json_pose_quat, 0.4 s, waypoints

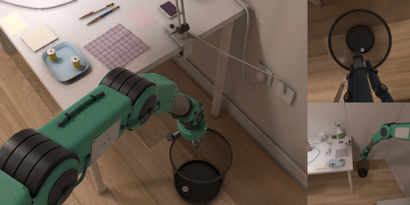R 874 312 422, 21 7 -97, 51 -86 5, 26. Camera 260 -330 1935, 32 48 -82, 80 -59 -3
{"arm": {"position": [0.874, 0.312, 0.422], "rotation": [0.005, -0.957, -0.267, -0.113], "gripper": 0.026}}

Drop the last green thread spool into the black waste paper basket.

{"arm": {"position": [0.898, 0.311, 0.349], "rotation": [0.010, -0.955, -0.265, -0.136], "gripper": 0.018}}
